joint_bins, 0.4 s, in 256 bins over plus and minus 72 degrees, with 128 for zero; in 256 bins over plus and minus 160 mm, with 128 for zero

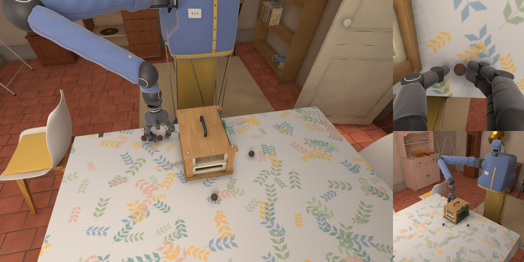R joints 101 52 -124 125 -65 -9 -111, 593 -296 24, 0 0 -100, 1 -100 0, 37, tips 0 -31 176, 15 29 178, -15 28 178. Torso joints 673. Base. Camera 1288 -224 785, -67 11 -73, 16 99 0

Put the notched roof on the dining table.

130 129 129 129 126 130 129 63 128 128 128 128 128 128 128 128 128 128 128 128 128
